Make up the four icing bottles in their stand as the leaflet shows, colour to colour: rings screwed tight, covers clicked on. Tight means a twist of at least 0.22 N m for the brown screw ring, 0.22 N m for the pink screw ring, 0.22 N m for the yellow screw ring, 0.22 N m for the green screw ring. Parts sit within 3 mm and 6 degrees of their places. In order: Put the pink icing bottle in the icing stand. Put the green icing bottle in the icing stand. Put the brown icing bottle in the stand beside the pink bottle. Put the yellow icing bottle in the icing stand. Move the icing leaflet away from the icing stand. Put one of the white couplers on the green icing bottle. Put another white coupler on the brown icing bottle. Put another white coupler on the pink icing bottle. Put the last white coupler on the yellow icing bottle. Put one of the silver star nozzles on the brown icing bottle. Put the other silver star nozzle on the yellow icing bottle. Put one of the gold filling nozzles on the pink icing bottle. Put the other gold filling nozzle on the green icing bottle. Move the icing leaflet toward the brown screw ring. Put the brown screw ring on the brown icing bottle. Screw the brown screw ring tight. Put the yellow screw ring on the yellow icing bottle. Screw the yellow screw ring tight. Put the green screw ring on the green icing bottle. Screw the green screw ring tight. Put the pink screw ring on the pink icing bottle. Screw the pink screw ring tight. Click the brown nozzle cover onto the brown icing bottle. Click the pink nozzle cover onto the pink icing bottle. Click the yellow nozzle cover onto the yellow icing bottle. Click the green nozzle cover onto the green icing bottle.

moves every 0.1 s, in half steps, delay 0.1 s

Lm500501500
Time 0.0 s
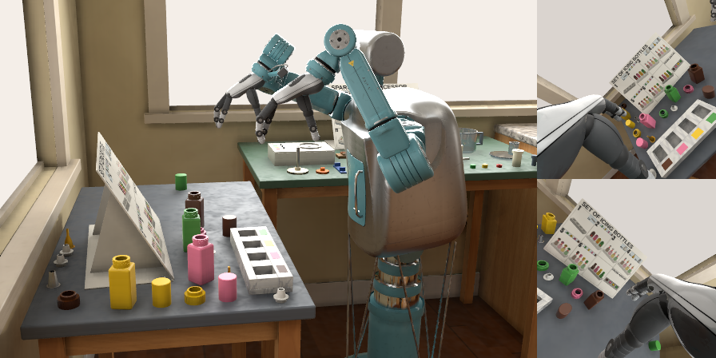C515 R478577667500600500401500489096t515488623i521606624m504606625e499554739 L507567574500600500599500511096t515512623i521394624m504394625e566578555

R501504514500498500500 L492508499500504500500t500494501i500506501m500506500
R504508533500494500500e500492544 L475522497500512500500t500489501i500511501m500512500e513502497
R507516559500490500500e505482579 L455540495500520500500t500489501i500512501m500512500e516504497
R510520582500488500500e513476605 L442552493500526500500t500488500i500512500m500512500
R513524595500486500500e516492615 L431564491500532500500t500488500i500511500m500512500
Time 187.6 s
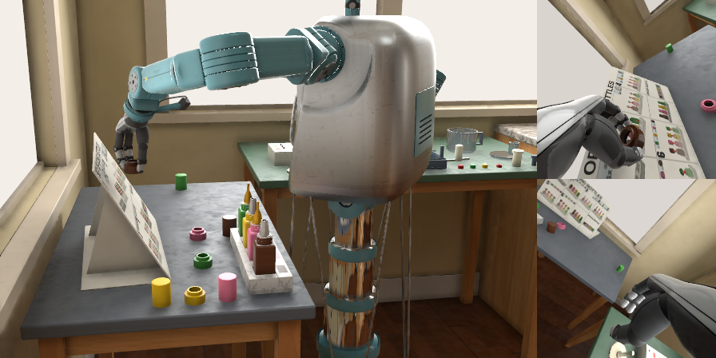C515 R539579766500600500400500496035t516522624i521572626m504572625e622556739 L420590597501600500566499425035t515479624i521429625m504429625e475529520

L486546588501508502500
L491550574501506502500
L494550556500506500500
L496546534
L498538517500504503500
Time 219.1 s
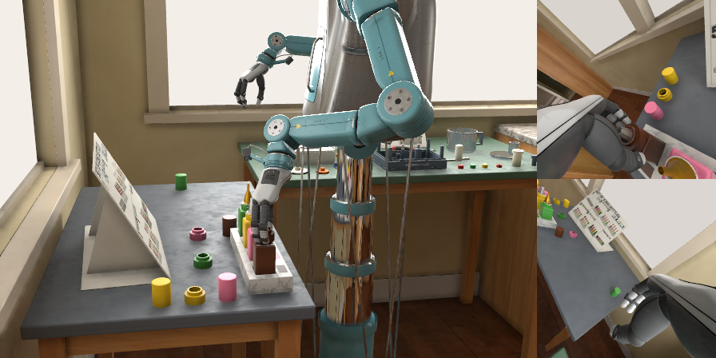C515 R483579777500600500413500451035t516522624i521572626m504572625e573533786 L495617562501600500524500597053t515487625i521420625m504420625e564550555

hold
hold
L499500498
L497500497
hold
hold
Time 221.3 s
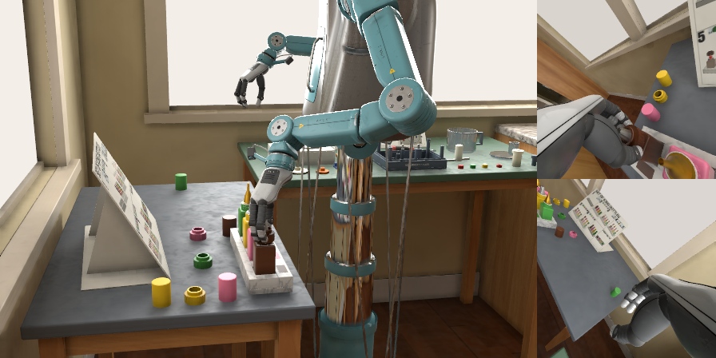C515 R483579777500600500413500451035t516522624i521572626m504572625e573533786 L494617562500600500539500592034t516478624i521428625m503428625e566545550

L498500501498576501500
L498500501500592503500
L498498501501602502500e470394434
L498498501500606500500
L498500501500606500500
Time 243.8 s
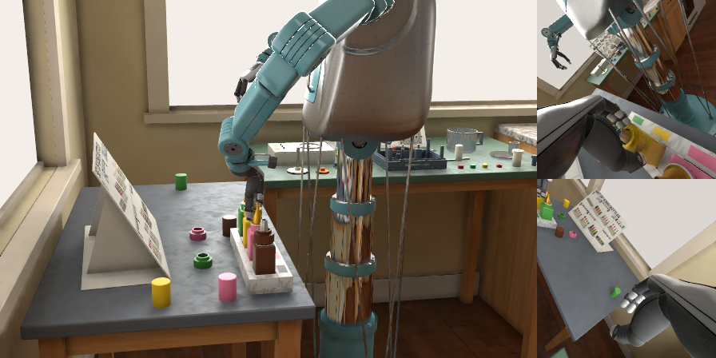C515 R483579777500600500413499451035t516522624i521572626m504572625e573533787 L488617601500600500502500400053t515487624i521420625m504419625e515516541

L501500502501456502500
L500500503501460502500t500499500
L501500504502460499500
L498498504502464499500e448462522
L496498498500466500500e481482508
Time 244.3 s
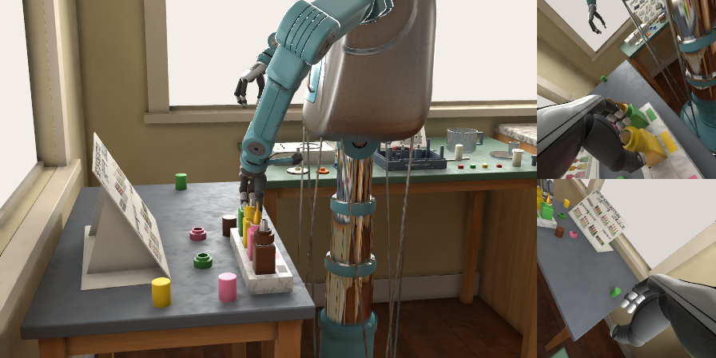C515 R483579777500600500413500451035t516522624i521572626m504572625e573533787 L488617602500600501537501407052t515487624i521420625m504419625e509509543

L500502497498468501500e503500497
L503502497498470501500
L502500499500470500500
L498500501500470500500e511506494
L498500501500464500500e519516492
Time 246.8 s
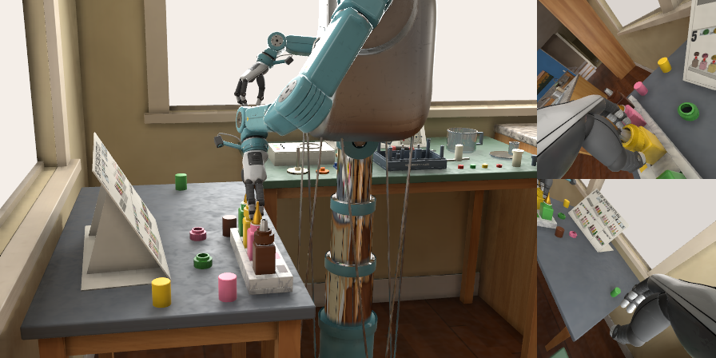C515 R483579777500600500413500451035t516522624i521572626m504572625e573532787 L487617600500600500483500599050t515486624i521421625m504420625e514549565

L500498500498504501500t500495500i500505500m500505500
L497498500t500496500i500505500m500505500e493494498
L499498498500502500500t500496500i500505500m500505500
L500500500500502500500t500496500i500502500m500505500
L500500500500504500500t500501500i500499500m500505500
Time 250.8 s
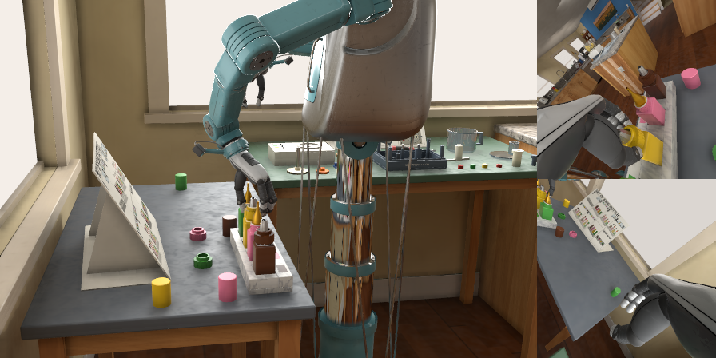C515 R483579777500600500413500451035t516522624i521572626m504572625e573533787 L488617600500600500426500567034t515478624i521429625m504429625e487520572

L501502504500534500500
L500500503
hold
L501500502501500502500
L501500502
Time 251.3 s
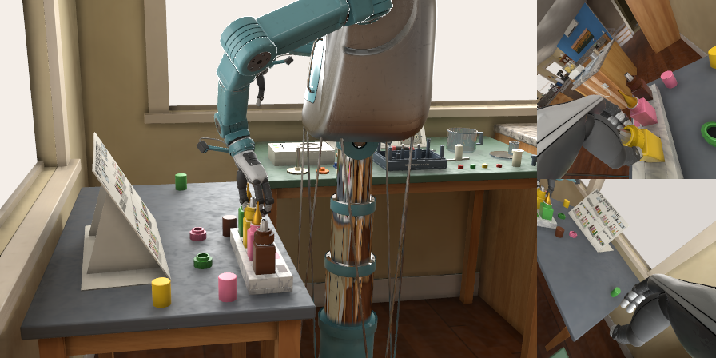C515 R483579777500600500413500451035t516522624i521572626m504572625e573533787 L488617600500600500437500577034t515478624i521429625m504429625e486520574

hold
hold
hold
L500500503
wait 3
L501502502500500500500
Le495494507
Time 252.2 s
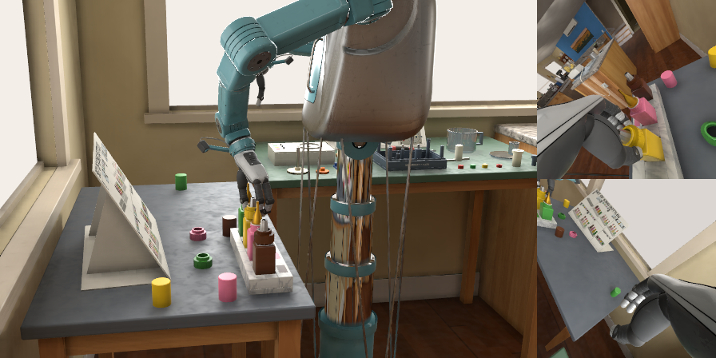C515 R483579777500600500413500451035t516522624i521572626m504572625e573533787 L488617601500600499437500577034t515478624i521429625m504429625e486520574

Le487482516
Le479472528
Le477470532
Lt501483496i499511497m501506498e483476527
Lt500496500i500503500m500501500
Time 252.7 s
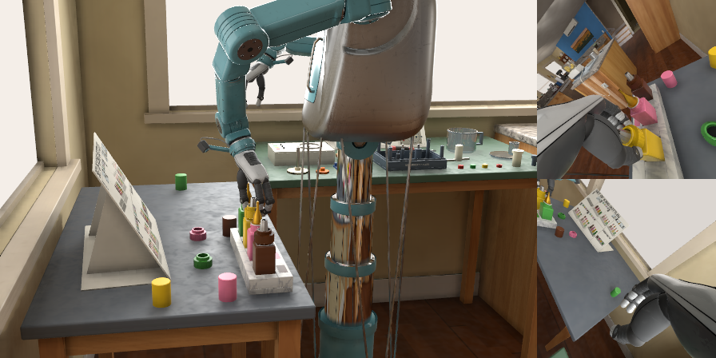C515 R483579777500600500413500451035t516522624i521572626m504572625e573533787 L488617601500600499436500577035t515478624i521429625m504429625e481514580

L498502501502498499500t500501500i500499500m500499500e503504495
L500502500502496499500t500501500i500499500m500499500e507510487
L500502500500492500500t500502500i500498500m500498500e509512485
L500500500500482500500t500502500i500498500m500497500e514516479
L500500500500464500500t500506500i500494500m500493500e524524466
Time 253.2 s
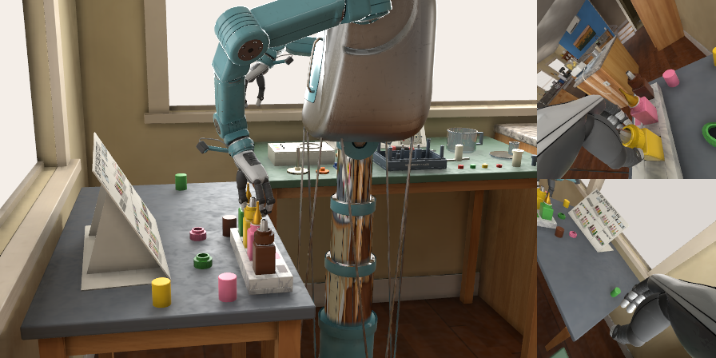C515 R483579777500600500413500451035t516522624i521572626m504572625e573533787 L488617601500600500431500572041t515481624i522425626m504426625e483516577

L502500499500432500500t500506500i499493500m500493500
L502500499500408500500
L500500500500398500500i500498500
L501500502500398500500
L501500502501398502500i500501500
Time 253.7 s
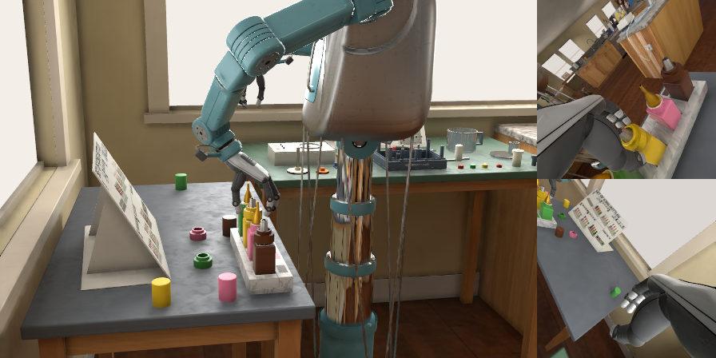C515 R483579777500600500413500451035t516522624i521572626m504572625e573532787 L488617601500600499400500500053t515487624i521419626m504419625e491520564

L501500502501398502500
L500500500500398500500
L500500500502398499500
L501500502501398502500
L500500503501398502500
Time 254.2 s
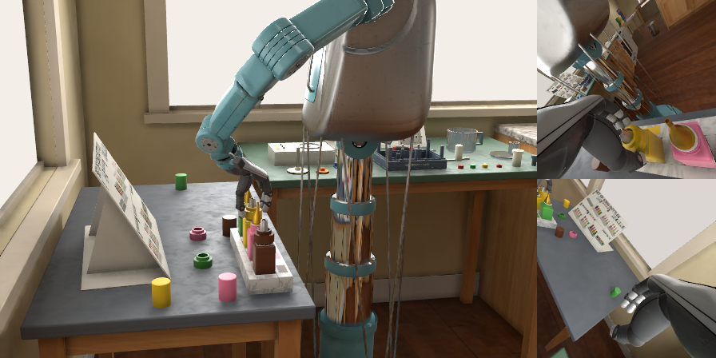C515 R483579777500600499413499451035t516522624i521572626m504572625e573532787 L488617601500600499443500418053t515487624i521420626m504419625e506520548

L500500503501396502500
L501500502501404502500e545480463
L501498502501428502500
L500498503503450500500
L500500503501460502500
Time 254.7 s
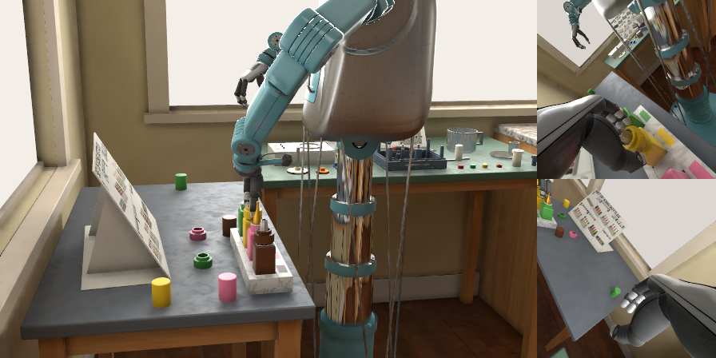C515 R483579777500600500413499451035t516522625i521572626m504572625e573533787 L487617602500600500516500401053t515487624i521420626m504419625e516515540

L501500504500462500500
L501498504503462500500e442456524
L497498500501464502500e464472516
L497500497498468501500e494494502
L503502497499470498500t500499500
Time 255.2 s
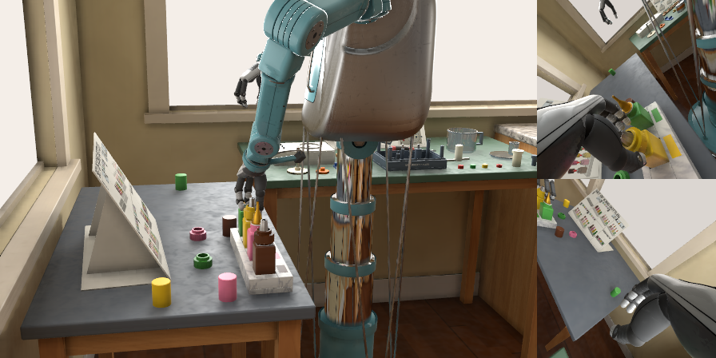C515 R483579777500600500413500451035t516522624i521572626m504572625e573532787 L487617602499600501548501412053t515488625i521420626m504419625e509509543

L502502499499470498500
L498500501500470500500e509506495
L500500500500472500500
L500500500500460500500e524522491
L498500501500430500500e541542487
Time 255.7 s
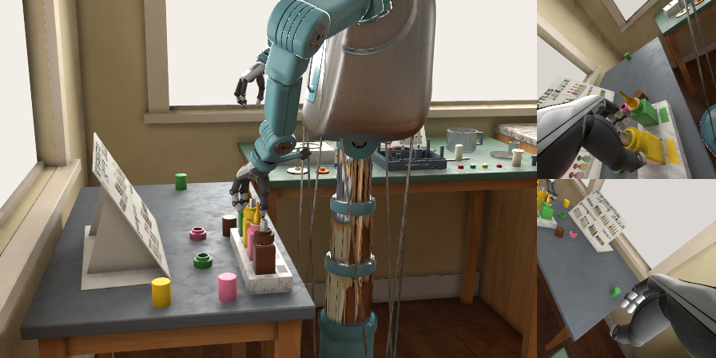C515 R483579777500600500413500451035t516522624i521572626m504572625e573532787 L487617602500600500572500431053t516487625i521420626m504419625e511511542

L500500500500408500500e551560490
L499500496498400501500
L499500496498396501500
L497500500501396502500
L497500500500396503500
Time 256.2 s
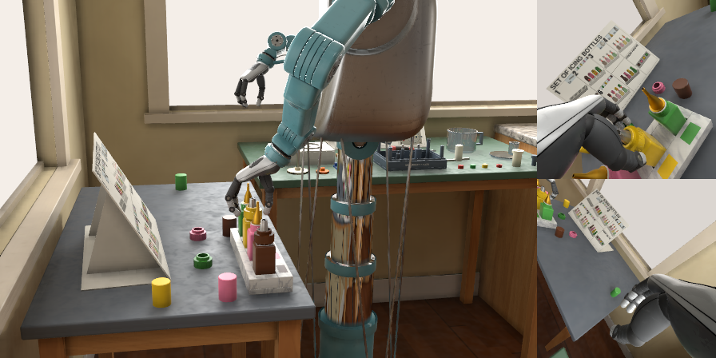C515 R483579777500600500413500451035t516522624i521572626m504572625e573533787 L487617601501600500597499525053t516487625i521420626m504419625e517527545

L497500500498396501500e479562553
L498500501498396501500
L498500501500396503500e484552557
L498500501498396501500
L497498500498396501500
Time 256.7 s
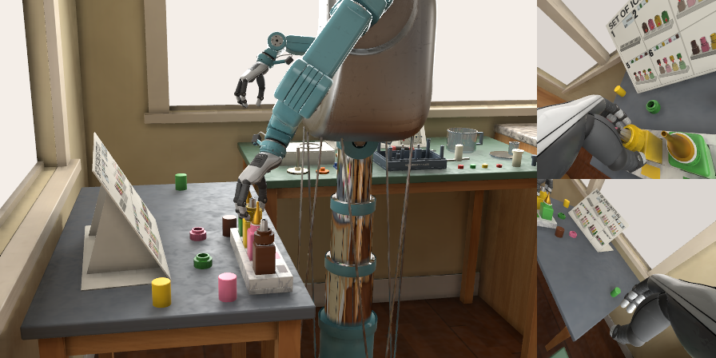C515 R483579777500600500413500451035t516522624i521572626m504572625e573532787 L487617601500600500543500590053t516487625i521420626m504419625e513542559

L498500501498404501500e499536540
L500500500498424501500
L497500500500448500500
L497500500500474500500
L500500500
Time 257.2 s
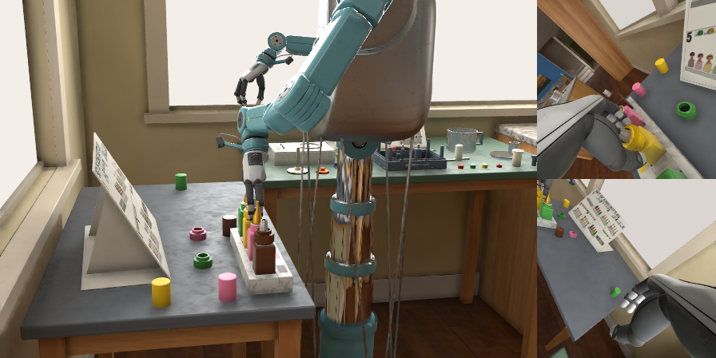C515 R483579777500600500413500451035t516522624i521572626m504572625e573533787 L487617600501600500483500599053t516487625i521420626m504419625e514548566

hold
hold
Lt500496500i500504500m500505500
L497500500501502502500t500495500i500505500
Li500505500m500505500
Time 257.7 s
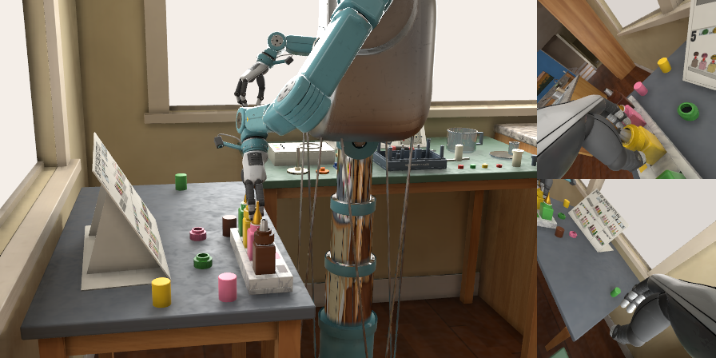C515 R483579777500600500413500451035t516522624i521572626m504572625e573532787 L487617600500600500484500599046t516484625i521423626m504423625e514548565

L499500498500504500500t499496500i500506500m500505500
Lt499496500i500506500m500505500
L500500500500502500500t500496500i500506500m500505500
L500500500500504500500t500500499i500502500m500501500
Lt501490498i500507498m501503499
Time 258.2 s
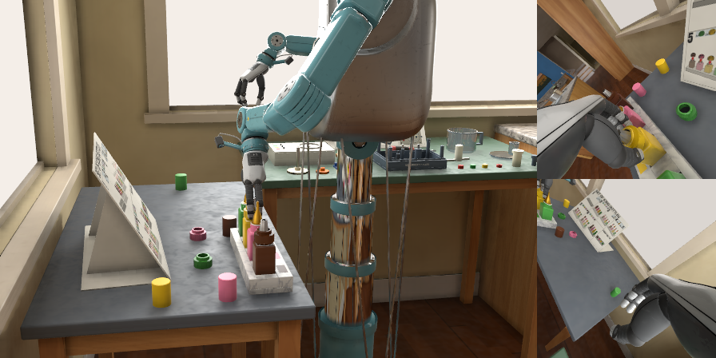C515 R483579777500600500413500451035t516522624i521572626m504572625e573532787 L487617600500600500487500599038t515482625i521429626m504428626e514548565

L500502500500504500500t501479495i500513496m501506498
L500500500500506500500t502471492i499517495m501509497
L500500500500518500500
L500500500500534500500i499518495m500510497
L498500501500554500500e495480481
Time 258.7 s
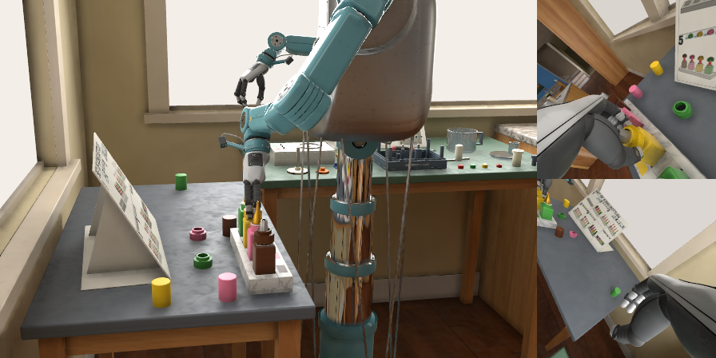C515 R483579777500600500413500451035t516522625i521572626m504572625e573532787 L487618600500600500507500600034t516479624i521430625m504429625e514547564

L498500501500572500500
L498500501501586502500
L498500501501594502500e500458456
L500500503500598500500
L498500501498600501500
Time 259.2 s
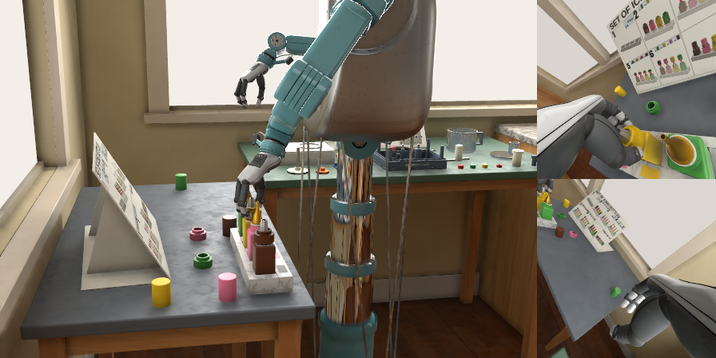C515 R483579777500600500413499451035t516522624i521572626m504572625e573533787 L487618601500600500579500561034t516479624i521430625m504429625e513537554

L498500501500600500500e515442449
L500500500500600500500
L498500501500600500500
L498500501501600502500e518442462
L499502498501600502500e520450468
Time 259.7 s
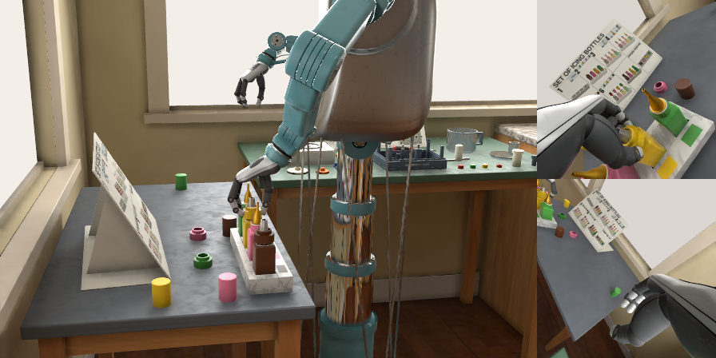C515 R483579777500600500413500451035t516522624i521572626m504572625e573532787 L487618601500600500598500481034t516479624i521430625m504429625e518522541

L499502498500600500500
L497500500500600500500
L496500501502592499500
L496500501502556499500
L496500501500520500500
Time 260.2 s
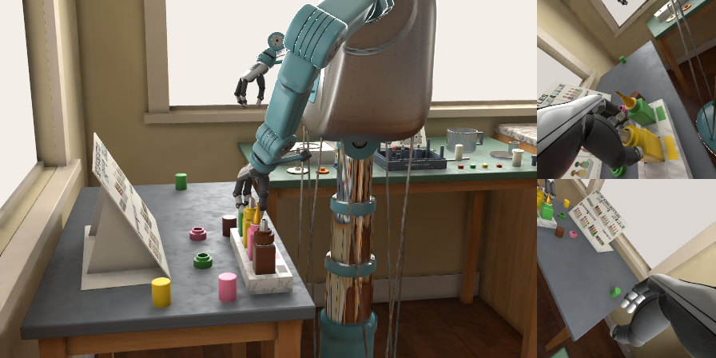C515 R483579777500600500413500451035t516522624i521572626m504572625e573533787 L487618601500600500554500416034t516479624i521430625m504429625e516513539

hold
hold
L497500503502540499500
L498502501502582499500
L497500500501600502500e441486535
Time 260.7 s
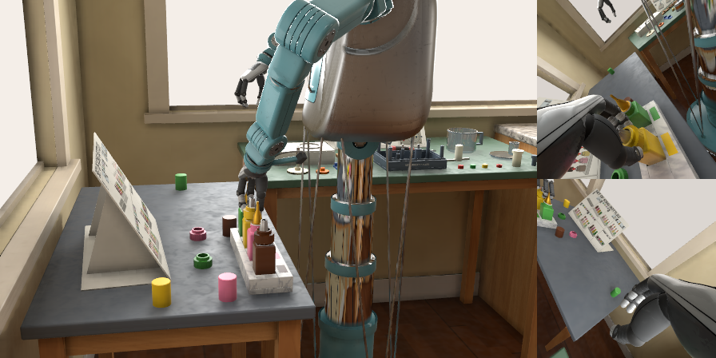C515 R483579777500600500413500451035t516522624i521572626m504572625e573533787 L488618601500600500526500403034t516479624i522430625m504429625e510510542

L498500501500602500500e457506532
L501502502499602498500e468522531
L500502500499600498500e474536534
L499500498500600500500
L499500498500600500500e459524548
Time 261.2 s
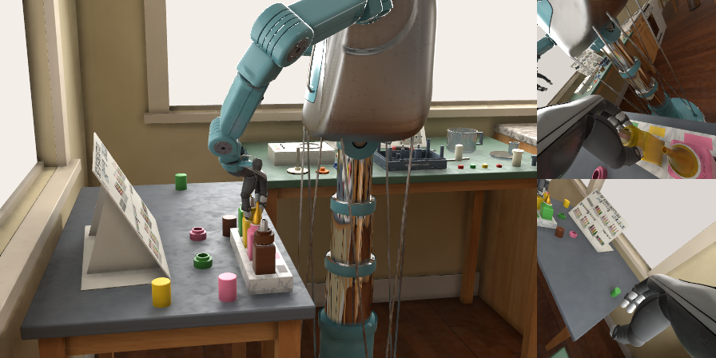C515 R483579777500600500413500451035t516522624i521572626m504572625e573532787 L488618601500600500437500422034t516479624i522430625m503429625e500515552

L498500501500602500500
L500502500498598501500
L498500501498578501500
L498500501499556498500t500473493e484510528
L498502501499546498500
